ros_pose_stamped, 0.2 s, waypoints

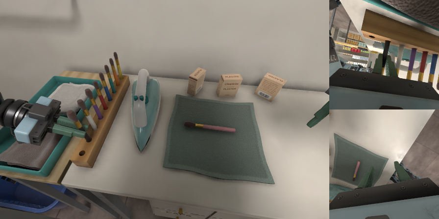R 420 -285 1011, 0 0 -100, -79 -62 0, 56. L 408 269 915, 11 -88 -46, 99 13 0, 11. Base. Head 9 49. Camera 203 12 1274, 65 10 -75, 15 -99 0
right_pose: {position: {x: 0.4203, y: -0.2853, z: 1.0110}, orientation: {x: -0.900, y: 0.436, z: 0.000, w: 0.001}}
right_gripper: {position: 0.0562}
left_pose: {position: {x: 0.4079, y: 0.2687, z: 0.9146}, orientation: {x: 0.564, y: 0.643, z: -0.343, w: 0.389}}
left_gripper: {position: 0.0111}
base: {forward: 0.0000, left: 0.0000, turn_left: 0.000}
head: {pan: 0.152, tilt: 0.849}

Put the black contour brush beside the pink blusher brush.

right_pose: {position: {x: 0.4202, y: -0.2853, z: 1.0111}, orientation: {x: -0.900, y: 0.436, z: 0.000, w: 0.001}}
left_pose: {position: {x: 0.4079, y: 0.2687, z: 0.9276}, orientation: {x: 0.564, y: 0.643, z: -0.342, w: 0.389}}
left_gripper: {position: 0.0069}
head: {pan: 0.154, tilt: 0.849}
